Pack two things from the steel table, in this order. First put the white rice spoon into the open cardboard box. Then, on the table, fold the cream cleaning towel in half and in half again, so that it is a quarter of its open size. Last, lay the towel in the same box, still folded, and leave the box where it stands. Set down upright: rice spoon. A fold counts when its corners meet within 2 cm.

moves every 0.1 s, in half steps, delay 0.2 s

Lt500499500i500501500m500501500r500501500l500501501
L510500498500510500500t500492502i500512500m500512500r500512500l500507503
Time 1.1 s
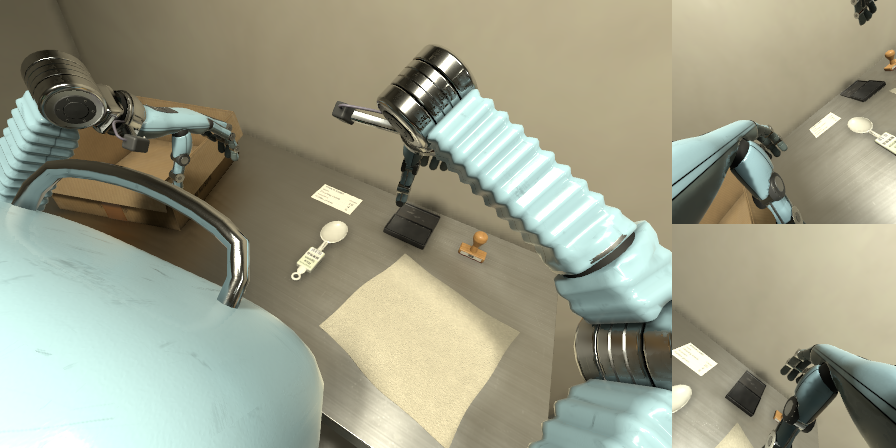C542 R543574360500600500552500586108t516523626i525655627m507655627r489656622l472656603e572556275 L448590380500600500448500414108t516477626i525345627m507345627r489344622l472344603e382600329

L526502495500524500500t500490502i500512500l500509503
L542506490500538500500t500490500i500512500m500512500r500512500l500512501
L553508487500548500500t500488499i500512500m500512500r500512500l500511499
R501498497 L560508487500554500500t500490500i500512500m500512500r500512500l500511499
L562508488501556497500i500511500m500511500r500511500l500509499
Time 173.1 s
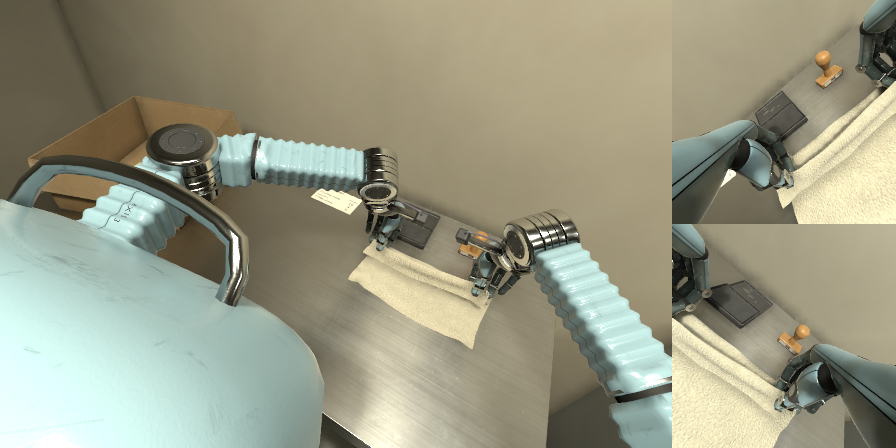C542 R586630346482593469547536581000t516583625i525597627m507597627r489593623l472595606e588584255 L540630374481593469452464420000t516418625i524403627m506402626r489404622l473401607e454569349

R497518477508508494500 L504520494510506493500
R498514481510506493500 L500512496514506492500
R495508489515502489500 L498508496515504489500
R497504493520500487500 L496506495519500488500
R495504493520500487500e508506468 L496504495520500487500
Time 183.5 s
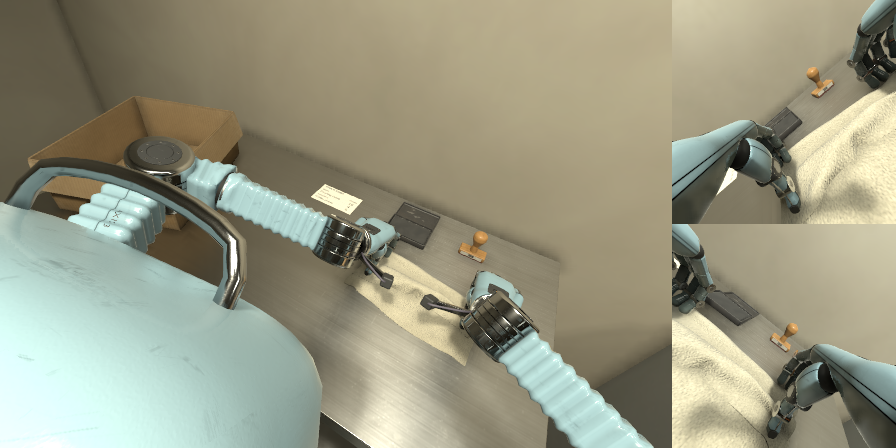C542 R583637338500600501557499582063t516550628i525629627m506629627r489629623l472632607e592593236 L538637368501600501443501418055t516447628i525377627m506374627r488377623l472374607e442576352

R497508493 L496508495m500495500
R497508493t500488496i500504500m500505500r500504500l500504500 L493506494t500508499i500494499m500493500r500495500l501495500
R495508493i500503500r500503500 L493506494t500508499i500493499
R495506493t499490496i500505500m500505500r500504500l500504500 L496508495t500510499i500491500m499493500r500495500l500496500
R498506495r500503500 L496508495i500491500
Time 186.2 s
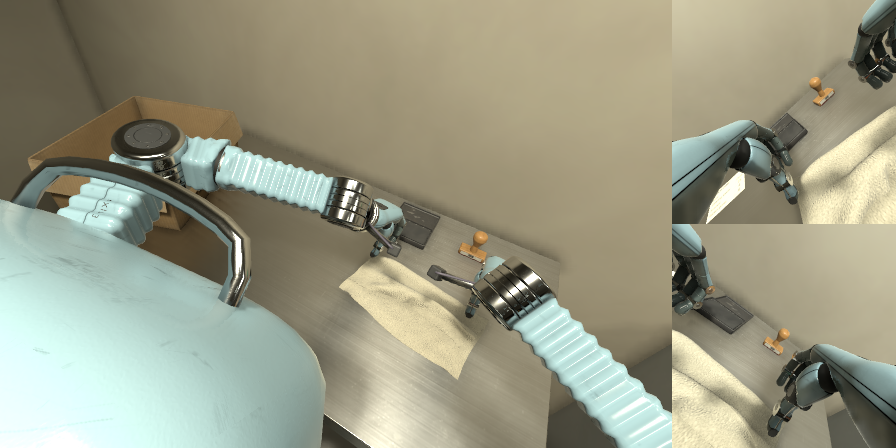C542 R582626337495600493561508579050t516556628i525622628m506621627r488622622l472625606e592587240 L539625370494600492439491422035t516437627i525385627m506385627r489385623l472382606e441569351

Rt500503500i500496500m500496500 Li500499500
Ri500495500m500495500 Lt500502500
Rt500504499i500495500m500496500 Lt500501500
Rt500501500i500499500m500499500
Rm500501500r500501500l500502500 Lt500502500i500498500m500498500r500498500l500498500
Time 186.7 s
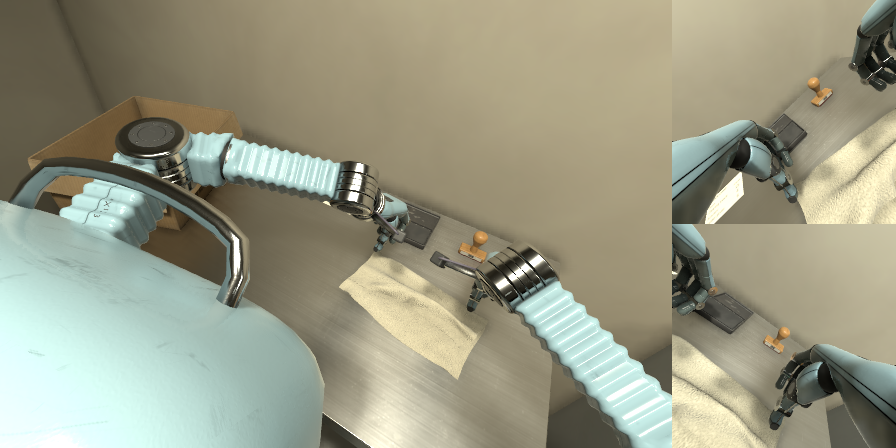C542 R582625338492599490563513577038t516562627i525617627m506616627r488616623l472618606e592586244 L540625371491599489437486424034t516436627i525386627m506385627r489385623l472382606e444568351

R495500493502488499500t500499500 L495500493502512499500e485492500
R487500486503474497500 L491498484504526498500i500498500m500499500r500498500
R481498478505460496500r500501500 L486498478503538497500
R477498473505452498500 L483500472503546497500
R476500471504448498500 L481500471505552496500
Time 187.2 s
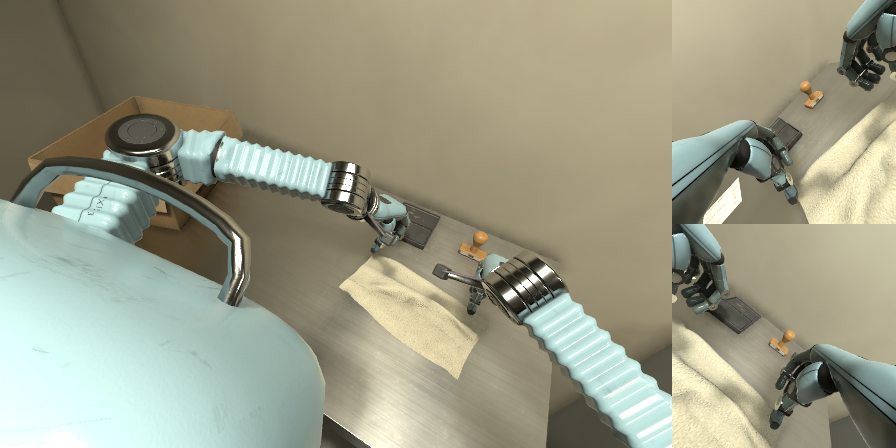C542 R580625336495599490552511585038t516562627i525616627m506616627r488616622l472620606e593585240 L539624369491599493427488432037t516437627i525384627m506384627r489383623l472380607e440568351

R478502470504446500500e504478435 L482500469505554496500
R478502470504444500500 L480502469502554495500
R477500468506444499500 L481500471502552495500
R478498470507446501500 L482498473502552495500
R478500470505446502500 L481500471499552494500
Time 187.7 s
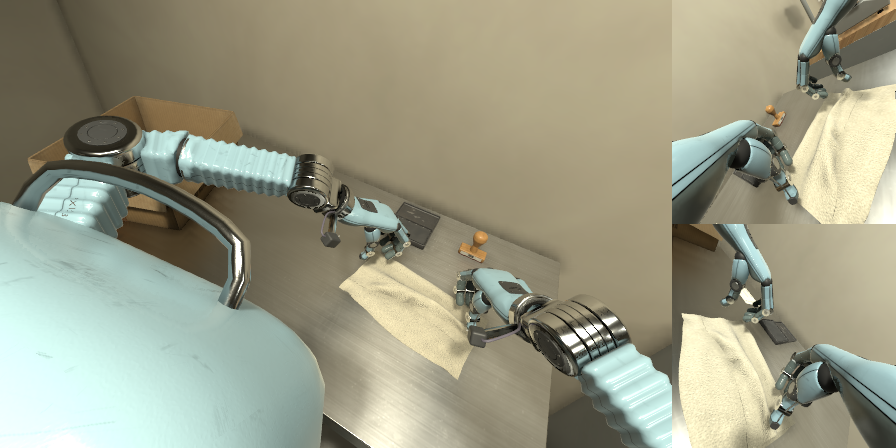C542 R574625328501600493504506600038t516562627i525616627m506616627r488617622l472620606e594581223 L534625362493600501403493475037t516437627i525384627m506384627r489383623l472380607e427569351

R479502472503446503500 L482500473499552494500
R481500471503446503500 L480500474499554494500
R480500469504446505500 L481502471499554494500e501534502
R478504470504446505500 L483506470498554495500
R479516472504448505500 L483516472498552495500
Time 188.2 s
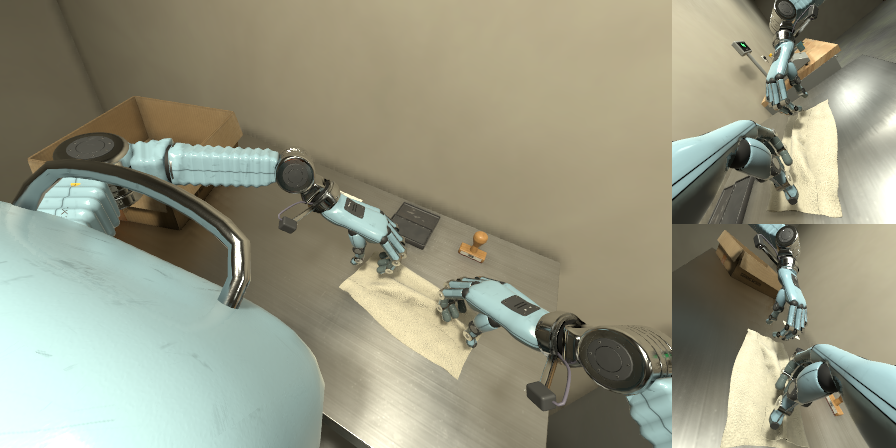C542 R568625320502600500454501589038t516562627i525616627m506616627r488617622l472620606e594581215 L529625354500600504403499524037t516437627i525384627m506384627r489383623l472380607e420576351

R481530476502450505500 L482530475498548495500
R485532480502460504500 L487530480497538497500
R489526485501472502500 L491524484497528499500
R493514490499484503500 L495514489498516501500
L498506496
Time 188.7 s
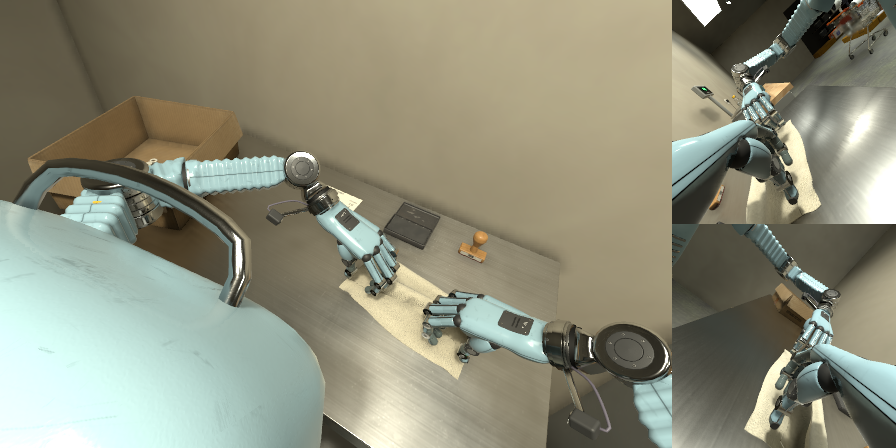C542 R564631314498600504421496561038t516562627i525616627m506616627r488617622l472620606e593591219 L525630348507600501422504562037t516437627i525384627m506384627r489383623l472380607e425586351

L500500500500500500500
hold
R498502501 L499502498
R498512501 L499512498
R497522503 L499524498
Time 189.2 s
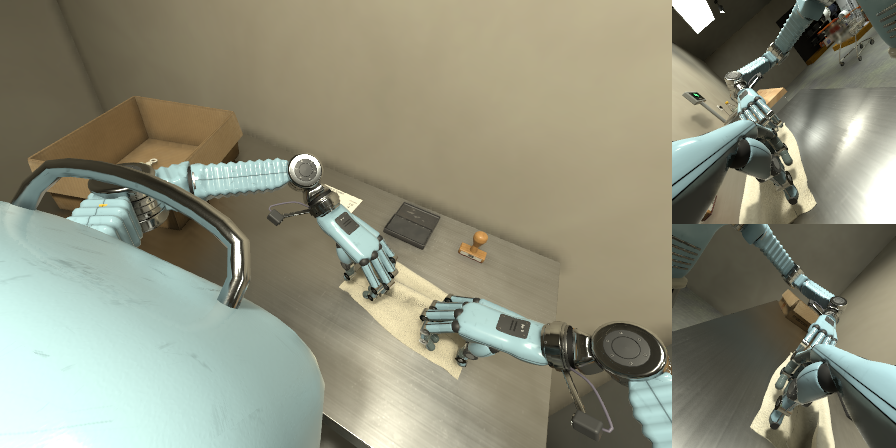C542 R563632313497600503418495558038t516562627i525616627m506616627r488617622l472620606e593593220 L525631347507600501424505565037t516437627i525384627m506384627r489383623l472380607e426588351

R497526503498500501500 L502530499
R498520501 L500520500
R499510498 L499504498
R499504498 Lt500501500
R500506500 L500502500
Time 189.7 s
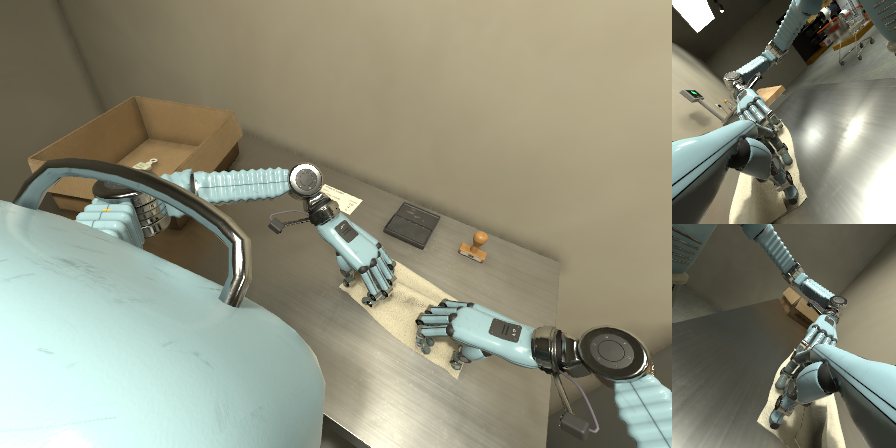C542 R562637314496600502418496558037t516562627i525616627m506616627r488617622l472620606e593596221 L525637347507600501424505565037t516437627i525384627m506384627r489383623l472380607e427591351

hold
L500504500
R500506500 L500506500t500501500
hold
Rr500496500l500497500 Lr500504500l500503500
R498508501t500503500i500498500m500499500r500494500l500494500 L502506499t500497500i500502500m500501500r500506500l500506500
R496506502t500506500i499496500m500498500 L504508498t500494500i500504500m500502500
R495506504t501508499i499495499m500497499r500497500 L504506498t500492499i499505499m500503499
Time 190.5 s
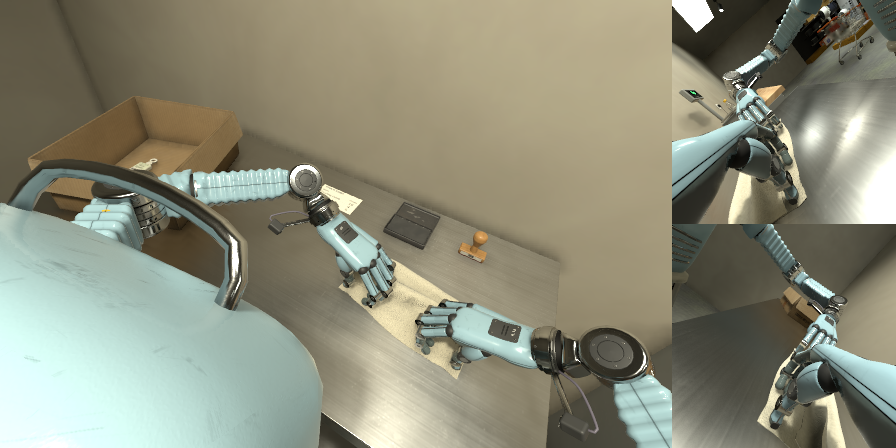C542 R562637314497600502418496558037t516562627i525616627m506616627r488616622l472619606e593596221 L525637347507600501424504565037t516437627i525384627m506384627r489384623l472381606e427591351

R495506504t501507499i500495499m500497499r500498500l500498500 L505506496t501493499i499505500m500503500r500502500l500502500
R495506504t501508499i500494500m500495500r500495500l500495500 L505506496t501492499i500506500m500505500r500505500l500505500
R495506502t500506499i500495500m500495500r500495500l500495500 L505504496i500505500
R495504502t500505499i500496500m500496500r500496500l500496500 L505506496t500495499i500504500m500504500r500504500l500504500
R496506502t500503499i500497500m500497500r500497500l500497500 L505506496t500497501i500503500m500503500r500503500
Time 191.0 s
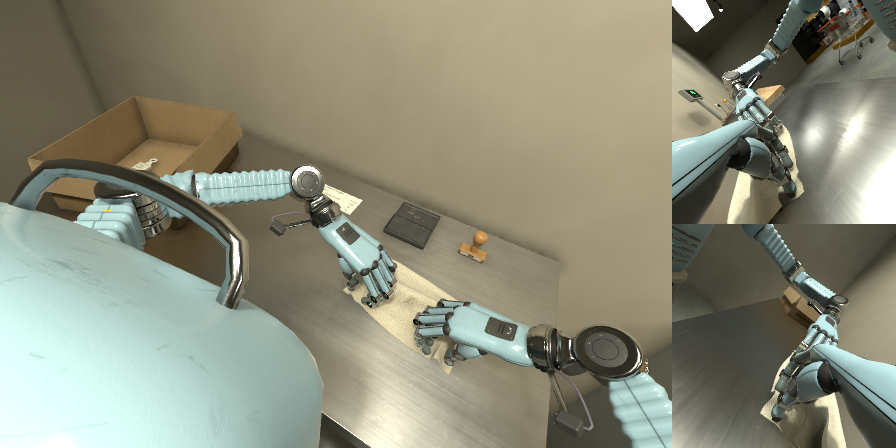C542 R561637315497600502418496558022t517571626i525609627m506612627r489609623l472612606e593596222 L526637346506600501424504565022t516428626i524391627m506388627r489391623l472388606e427591351

R496506502t500503501i500497500 L505506496t500497501m500503500l500502500
R495508502t500501500m500498500r500498500l500498500 L505506496t500498500i500502500r500502500
R493508503t500503498i500494500m500494500r500494500l500494500 L505508496t500497498i500507500m500507500r500504500l501504500
R495508502 L505508496t500495498r500507500l501507500
R497508503
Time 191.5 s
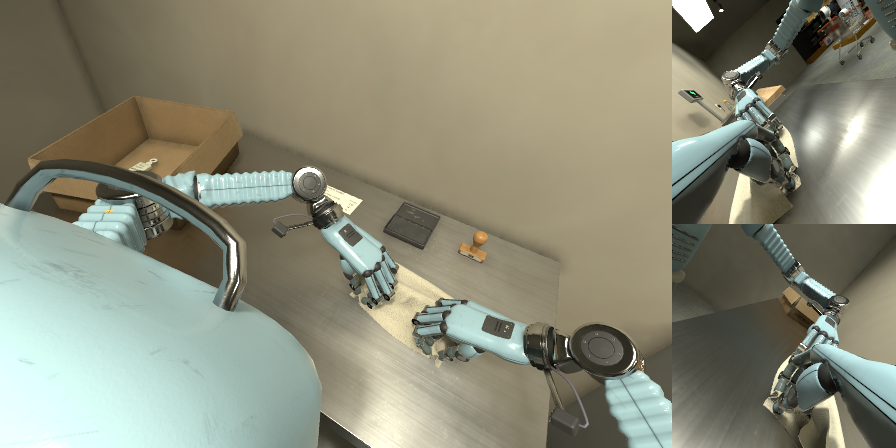C542 R560637316497600503419496558010t517579626i524604626m506607627r489604623l472607606e593596223 L527637345507600501424504565010t516421626i524396627m506393627r489396623l472393606e428592351

R496506502t500502499i500497500m500498500r500498500l500498500 L503506497
R498508501t500503499
Rr500498500 L500508500t501497499i500503500m500503499r500502500l500503500
Ri499498500m500499501l500499500 L500508500
Lt501496499r500502500
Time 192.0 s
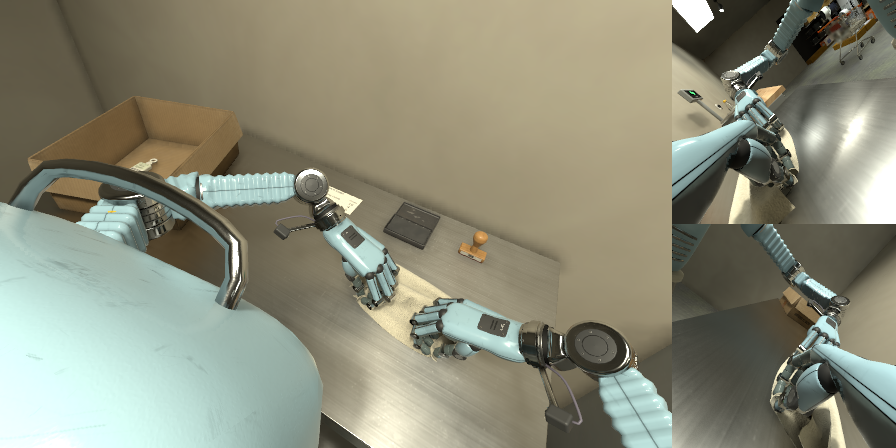C542 R559637316496600503418496558002t516581624i525598626m506601626r489598623l472601606e593597223 L528637344507600501424505565000t516417625i524402626m506399627r489402623l473400607e429592351

R500508500t501502500
Rm500499500 L500510500i499503500m500502500r500501500l500501500
Li499504500r500501500
Lm500502500
Lt500495498r500501500
